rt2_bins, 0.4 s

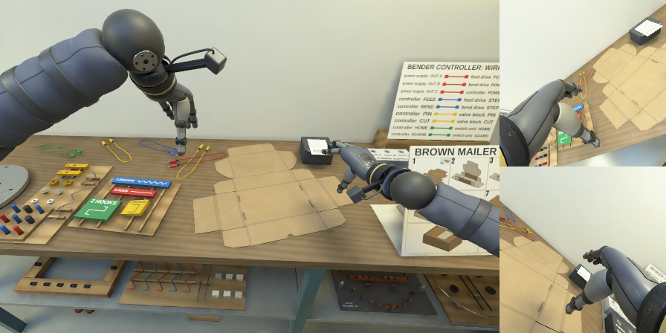R 633 -243 1061, 56 17 -81, 77 23 59, 96, tips 15 -12 123, 21 106 124, 4 106 125, -13 107 122, -28 104 102. L 572 130 1209, -1 0 -100, -100 -1 1, 96, tips 15 12 123, 21 -106 124, 4 -106 125, -13 -107 122, -28 -104 102. Base. Camera 134 -2 1456, 80 -1 -61, -1 -100 0

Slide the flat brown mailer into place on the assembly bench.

0 163 117 97 119 173 109 0 128 128 128 128 128 128 128 128 128 128 128 128 128 128 128 153 130 61 128 133 133 0 128 128 128 128 128 128 128 128 128 128 128 128 128 128 128 128 128 128
